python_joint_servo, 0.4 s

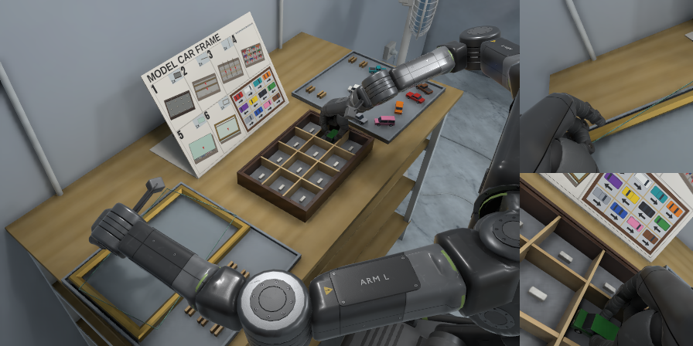R joints 66 58 -80 118 35 -72 75, 478 -238 31, 1 0 -100, 99 -13 1, 8, tips 15 30 124, 16 62 125, 6 45 63, -10 43 56, -22 42 51. L joints 84 46 -84 52 102 -48 2, 671 353 95, -2 -31 -95, -100 5 0, 60, tips 15 5 124, 15 -96 126, 6 -44 74, -10 -40 66, -21 -39 60. Torso joints 265. Base. Camera 129 701 868, 38 -60 -71, -85 -52 -1
right.servo_j([1.159, 1.009, -1.397, 2.052, 0.613, -1.252, 1.300])
right.gripper.move(0.008)
right.move_thumb(0.015, 0.030, 0.124)
right.move_index(0.016, 0.062, 0.125)
right.move_middle(0.006, 0.045, 0.063)
right.move_ring(-0.010, 0.043, 0.056)
right.move_little(-0.022, 0.042, 0.051)
left.servo_j([1.462, 0.799, -1.458, 0.905, 1.784, -0.833, 0.028])
left.gripper.move(0.060)
left.move_thumb(0.015, 0.005, 0.124)
left.move_index(0.015, -0.096, 0.126)
left.move_middle(0.006, -0.044, 0.074)
left.move_ring(-0.010, -0.040, 0.066)
left.move_little(-0.021, -0.039, 0.060)
torso.move(0.265)
base.move(0.000, 0.000, 0.000)

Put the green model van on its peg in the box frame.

right.servo_j([1.171, 1.014, -1.387, 2.063, 0.632, -1.267, 1.293])
right.gripper.move(0.014)
right.move_thumb(0.016, 0.027, 0.124)
right.move_index(0.015, 0.065, 0.125)
left.servo_j([1.462, 0.800, -1.458, 0.906, 1.784, -0.832, 0.029])
left.gripper.move(0.050)
left.move_thumb(0.015, -0.002, 0.125)
left.move_index(0.015, -0.092, 0.126)
left.move_middle(0.006, -0.043, 0.073)
left.move_ring(-0.010, -0.040, 0.065)
left.move_little(-0.021, -0.039, 0.058)
